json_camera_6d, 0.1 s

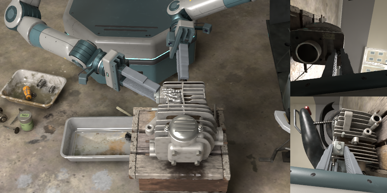R 28 -13 1286, 82 45 -35, 3 57 82, 34. L 110 -55 1304, -1 82 -57, 18 -56 -81, 13. Camera 1313, -3 -71 -70
{"right": {"position": [0.028, -0.013, 1.286], "rotation": [-0.568, 0.687, -0.454, 0.033, 0.570, 0.821], "gripper": 0.034}, "left": {"position": [0.110, -0.055, 1.304], "rotation": [0.983, 0.108, 0.145, 0.181, -0.557, -0.810], "gripper": 0.013}}

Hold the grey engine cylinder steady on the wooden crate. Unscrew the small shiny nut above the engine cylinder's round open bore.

{"right": {"position": [0.028, -0.011, 1.288], "rotation": [-0.568, 0.686, -0.454, 0.033, 0.570, 0.821], "gripper": 0.024}, "left": {"position": [0.111, -0.054, 1.303], "rotation": [0.707, 0.398, 0.584, 0.707, -0.391, -0.589], "gripper": 0.000}}
